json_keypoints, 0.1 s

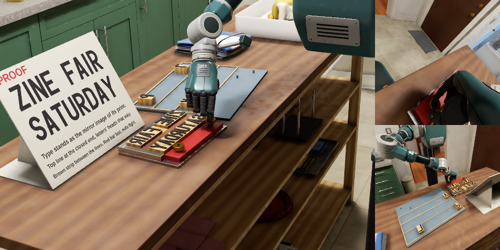R 359 -5 41, -1 0 -100, -38 92 1, 10, tips 15 28 124, 16 63 125, 6 43 72, -10 40 64, -21 39 58. Base. Camera -291 1236 664, 45 -79 -41, -88 -48 -5
{"arm": {"points": [359.3, -5.8, 161.3, 364.3, -19.1, 41.2, 352.8, 8.5, 41.4], "thumb": [14.6, 28.4, 124.1], "index": [15.6, 63.3, 125.4], "middle": [6.5, 43.4, 72.4], "ring": [-9.8, 40.3, 64.1], "little": [-21.3, 39.1, 58.0]}, "base": [0.0, 0.0, 0.000]}

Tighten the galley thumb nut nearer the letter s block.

{"arm": {"points": [359.2, -5.6, 161.0, 361.2, -15.5, 41.1, 356.8, 4.1, 41.0], "thumb": [16.9, 48.5, 118.2], "index": [18.6, 43.3, 118.4], "middle": [6.5, 43.4, 69.4], "ring": [-9.8, 40.4, 61.1], "little": [-20.2, 39.1, 56.0]}, "base": [0.0, -0.2, -0.001]}
